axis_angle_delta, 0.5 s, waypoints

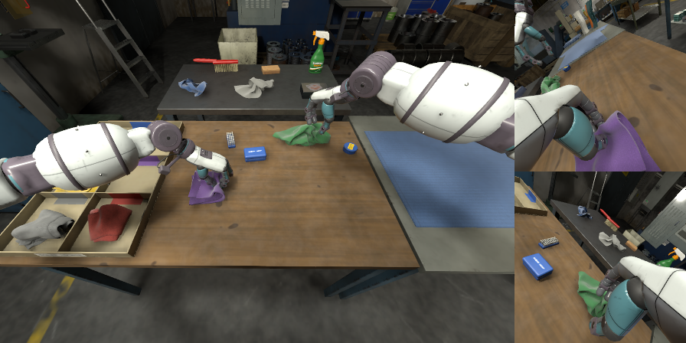R 794 -220 969, 0 0 -100, 91 42 0, 44, tips 21 26 153, 30 90 154, 6 90 154. L 629 147 829, 0 0 -100, -15 99 0, 6, tips 23 -47 151, 31 -73 154, 7 -74 154. Base. Head 0 50. Camera 204 0 1409, 64 0 -77, 0 -100 0

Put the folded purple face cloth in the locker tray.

right position: 0.1 0.0 0.0; gripper: 4.4; thumb: 0.0 0.0 0.0; index: 0.0 0.0 0.0; middle: 0.0 0.0 0.0
left position: 0.0 0.7 1.4; rotation: 0.75 0.57 -0.34 0.1; gripper: 0.0; thumb: 0.2 -2.1 -0.8; index: -0.1 1.6 -0.6; middle: 0.0 1.0 -0.4
base: 0.0 0.0 0.0
head: -0.1 -0.1
